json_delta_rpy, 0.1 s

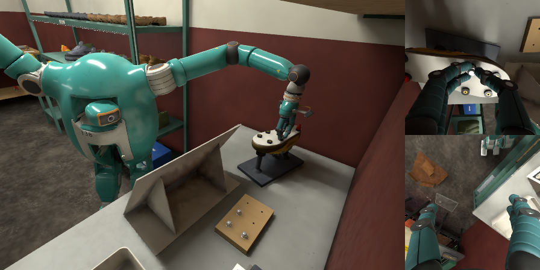R 365 -306 468, 0 0 -100, 0 100 0, 126, tips 0 -75 146, 12 74 147, -12 74 147. L 175 715 198, 0 -1 -100, 65 -76 1, 5, tips 0 12 145, 12 -10 146, -12 -10 146. Base. Camera 850 334 600, -86 8 -51, 7 100 4

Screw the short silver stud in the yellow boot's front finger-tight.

{"left": {"rotation": {"roll": -0.1, "pitch": -0.1, "yaw": -11.1}, "grip": 0.00}}
